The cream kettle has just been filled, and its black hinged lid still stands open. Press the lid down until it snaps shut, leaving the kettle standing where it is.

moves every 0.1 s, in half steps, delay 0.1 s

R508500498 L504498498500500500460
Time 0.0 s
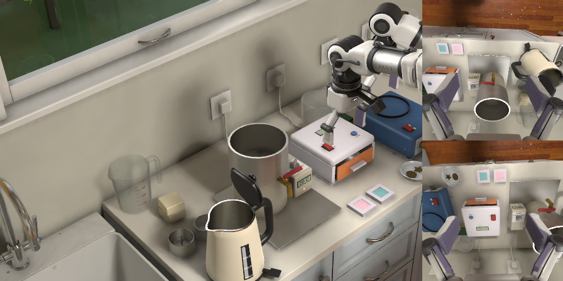C536 R590753643500600500421500438096e654734612 L559746591500600500421500438096e609682530

L488508504501496502460
L467522510504492504460
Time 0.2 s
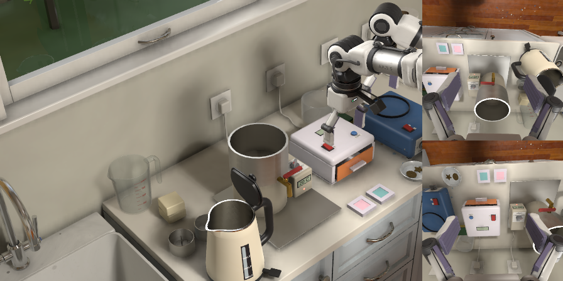C536 R590753643500600500422500438096e654734612 L559746591500600500422500438084e608682529

L442540518505486506460
L425550520506482508460
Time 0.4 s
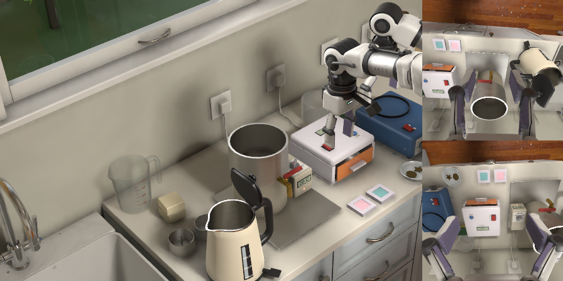C536 R591753643500600500422500438096e654733612 L555748593499600501424500435048e606683530

L415556523507478510460
L413556524510478511500
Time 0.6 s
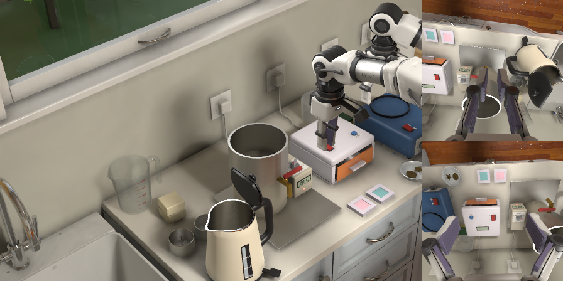C536 R590753643500600500422500438096e654733612 L547754595496600503428499431005e601686532

L415554523510478511500
L417554522508478512500
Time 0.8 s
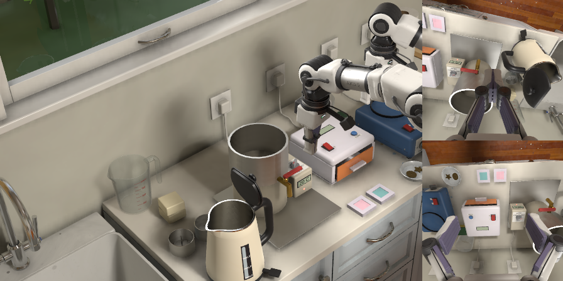C536 R590753643500600500422500438096e654733612 L538759597493600506433500425000e595690534

L417554522508480512500
L420554523508480512500
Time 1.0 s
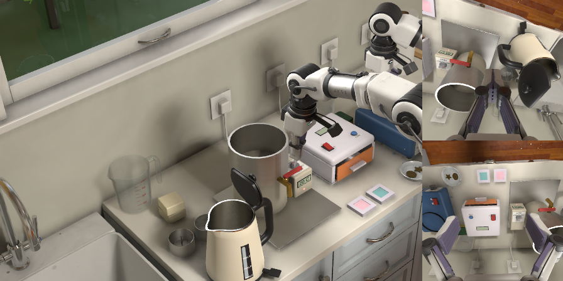C536 R590752643500600500422500438096e654733612 L530765599490599507439499421000e589695536

L429546520508482512500
L443536515507484510500
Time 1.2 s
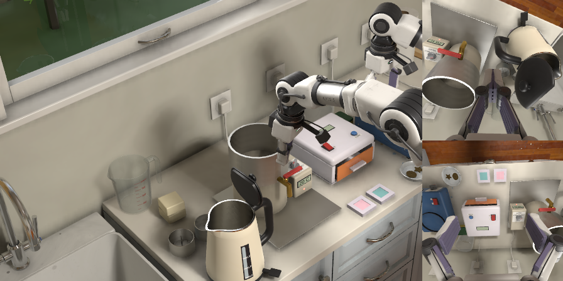C536 R590753643500600500422500438096e654733612 L521770601486599509444500417000e584700539

L466522508
L488508504
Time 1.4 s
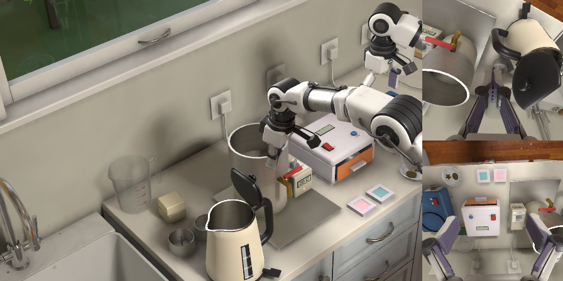C536 R590753643500600500422500438096e654733612 L516774603484598510449500414000e580704541

L500500500502498504500
hold
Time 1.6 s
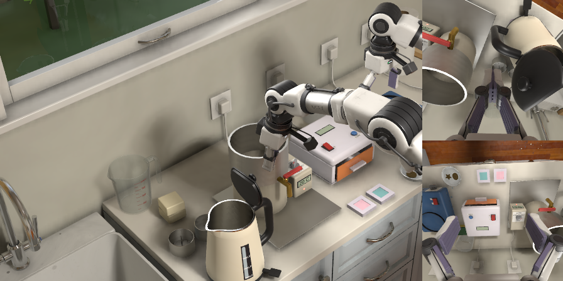C536 R590753643500600500422500438096e654733612 L515774603483598510449500414000e579706541

hold
L487502488
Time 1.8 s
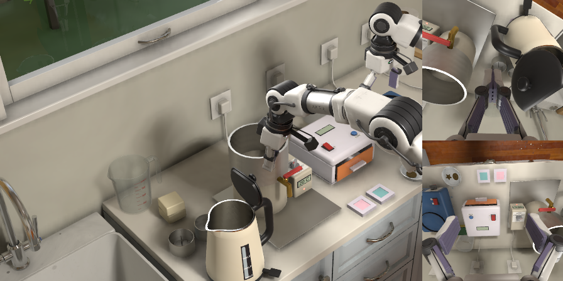C536 R590752643500600500422500438096e654733612 L515774603482598510450500414000e579706541

L469508478
L453506465
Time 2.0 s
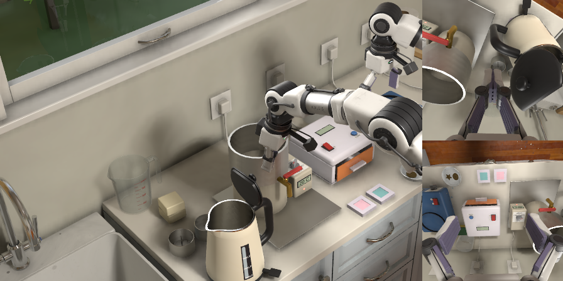C536 R590753643500600500422500438096e654733612 L513775602482598510450500414000e579706541

L448502459
L445496454
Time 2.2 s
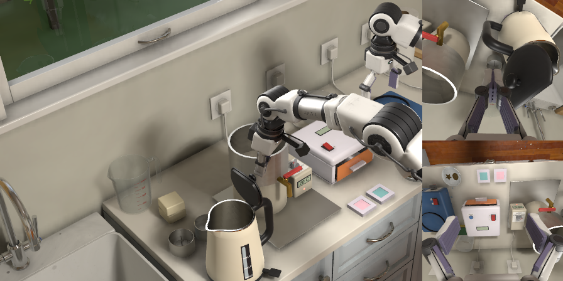C536 R590753643500600500422500438096e654733612 L508776599482598511449500414000e575708539

L443496450
L443504448
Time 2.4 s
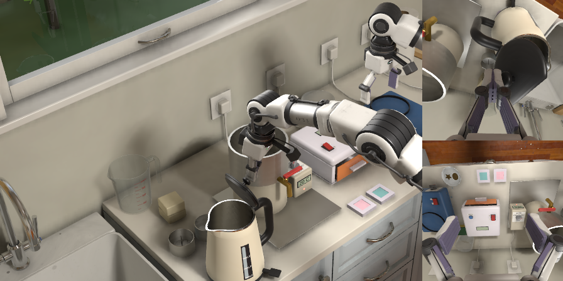C536 R590753643500600500422500438096e654733612 L502776594482598511449500414000e572710537

L442518451
L449530456
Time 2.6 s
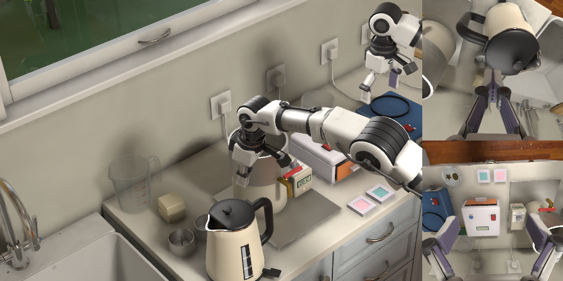C536 R590752643500600500422500438096e654733612 L496776589482598511449500414000e568712534

L457538463
L470538472
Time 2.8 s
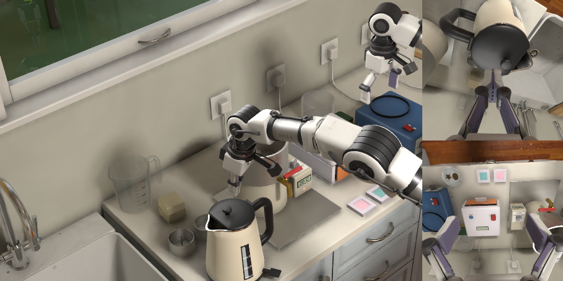C536 R590753643500600500422500438096e654733612 L491780585482598511449500414000e565716532

L483536479
L495526489
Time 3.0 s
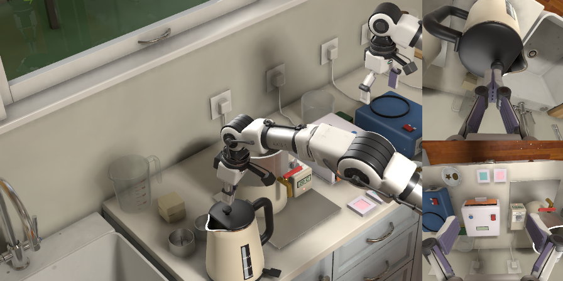C536 R590753643500600500422500438096e654733612 L487784582482598511449500414000e562719531

L502520495
L504510498
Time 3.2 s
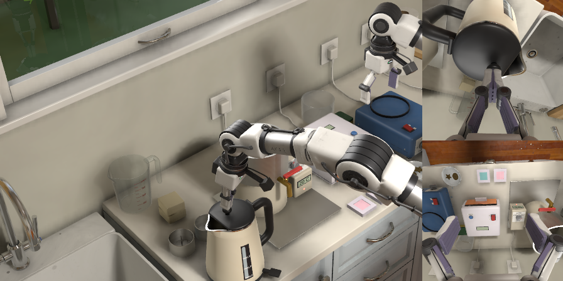C536 R590752643500600500422500438096e654733612 L487786582482598511449500414000e561720531

hold
hold
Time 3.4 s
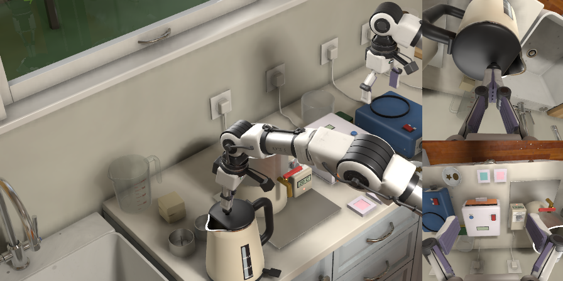C536 R591752643500600500422500438096e654733612 L487786582481598511449500414000e561720530

hold
hold
L505484497
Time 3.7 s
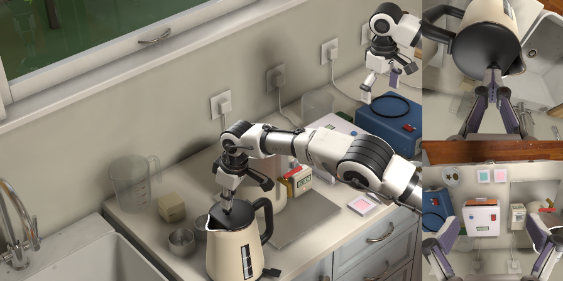C536 R591753643500600500422500438096e654733612 L487786582482598511450500414000e561720531

L509454495499500498540
L521420489500500500540
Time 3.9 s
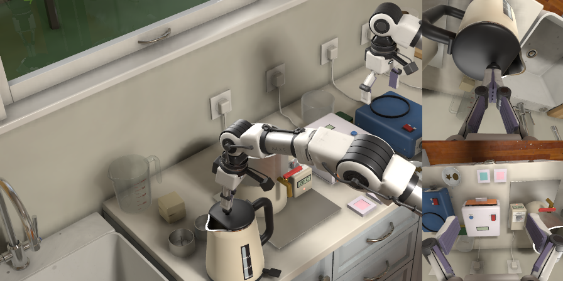C536 R590753643500600500422500438096e654733612 L487785581482598511450500414000e561720531

L539406480500500500540
L558408468500500500540
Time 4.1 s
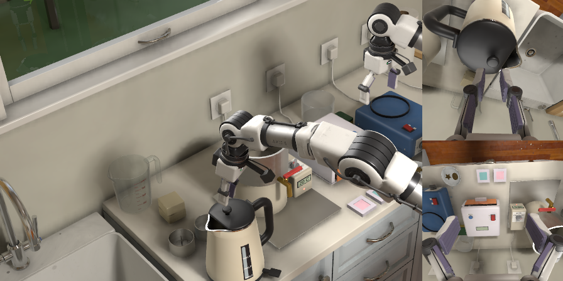C536 R590753643501600500422500438096e654733612 L488777580482598511449500414035e563717529

L568418461500500500540
R509502495 L563442461500500500540
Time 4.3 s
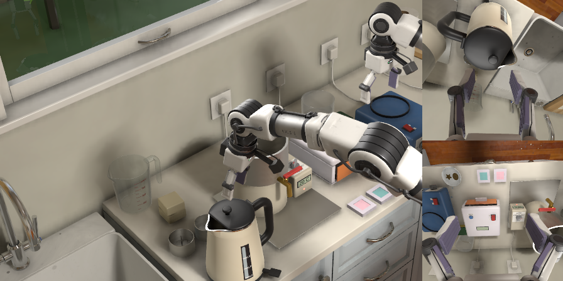C536 R590752643500600500422500438096e654733612 L494768577482598511449500414065e566709525

L552462469499500498519
L531482482
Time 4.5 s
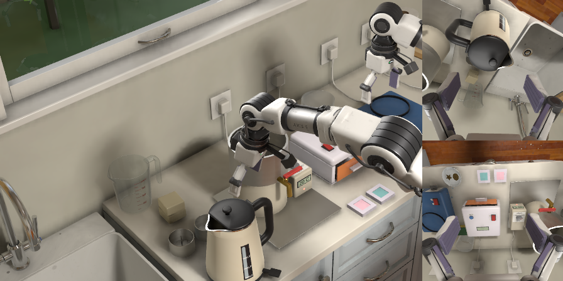C536 R591752643500600500421500438096e654733612 L500763574481598511449500414095e570701518

hold
hold
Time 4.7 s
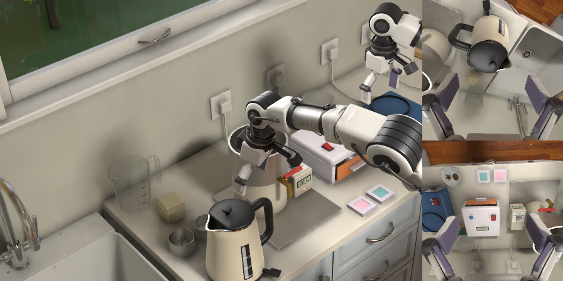C536 R590752643500600500422500438096e654733612 L502762572482598511449500414096e572698515

L504498500
hold
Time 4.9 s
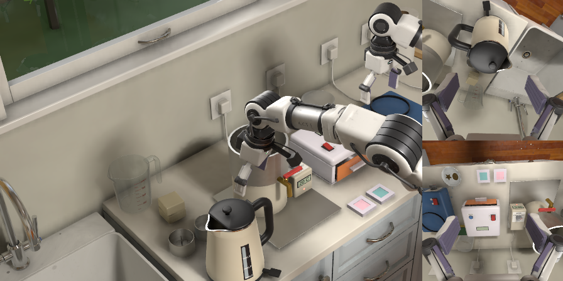C536 R590753643500600500422500438096e654733612 L502762573482598511449500414096e572698516

hold
hold
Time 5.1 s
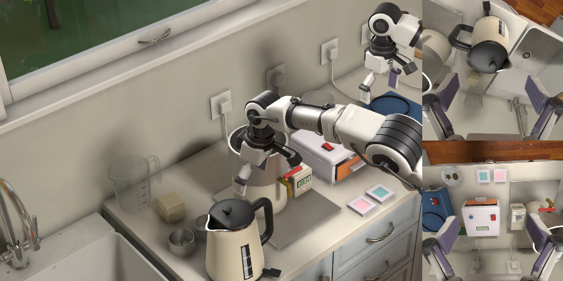C536 R590753643500600500422500438096e654733612 L502762572482598511449500414096e572698516

hold
hold
hold
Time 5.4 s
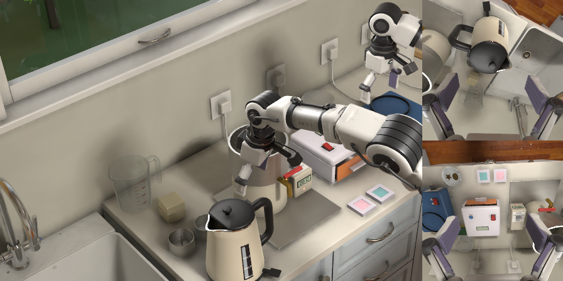C536 R590752643500600500422500438096e654733612 L502762572482598511449500414096e572698515

hold
hold
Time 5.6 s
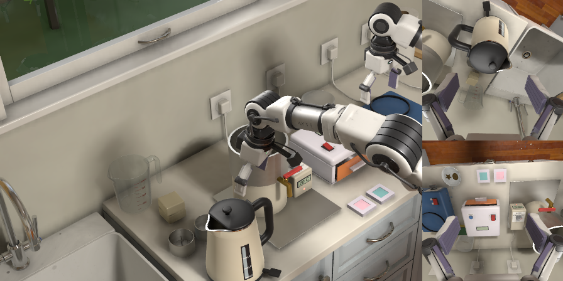C536 R590753643500600500422500438096e654733612 L502762572483598511449500414096e572698516

hold
hold
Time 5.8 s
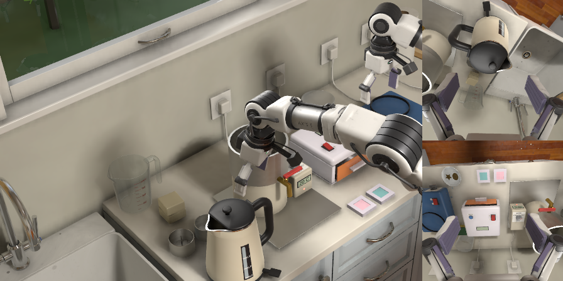C536 R590753643500600500422500438096e654733612 L502762572483598511449500414096e572698516

hold
hold
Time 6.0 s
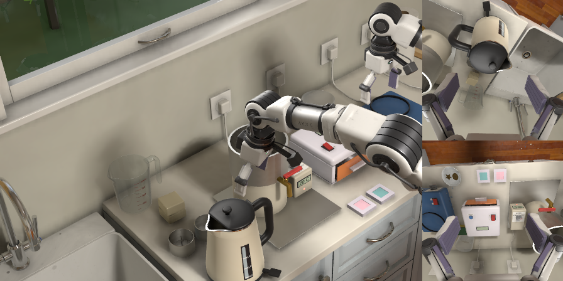C536 R590752643500600500422500438096e654733612 L502762572482598511449500414096e572698516

hold
hold
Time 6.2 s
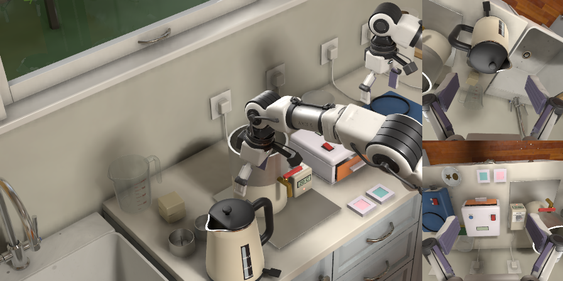C536 R590753643500600500422500438096e654733612 L502762572482598511449500414096e572698516

done
